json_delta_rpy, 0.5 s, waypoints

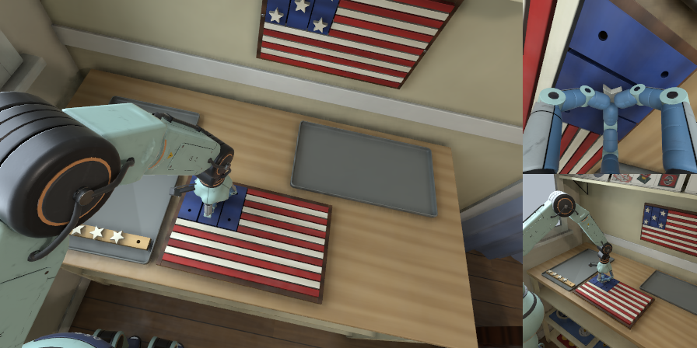R 466 -217 873, 1 0 -100, 100 -8 1, 4, tips 0 -9 128, 12 8 128, -6 5 128. Base. Camera 160 -308 1647, 47 -3 -88, 14 -99 10

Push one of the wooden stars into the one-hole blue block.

{"arm": {"position": {"x": -0.5, "y": 0.7, "z": -1.9}, "rotation": {"roll": 0.1, "pitch": 0.5, "yaw": 0.0}, "grip": 0.00, "thumb": {"thumb_x": 0.0, "thumb_y": 2.3, "thumb_z": 0.3}, "index": {"index_x": -6.9, "index_y": -4.6, "index_z": -1.6}, "middle": {"middle_x": 5.9, "middle_y": -4.6, "middle_z": -2.6}}, "base": {"forward": 0.1, "left": 0.1, "turn_left": 0.0}}
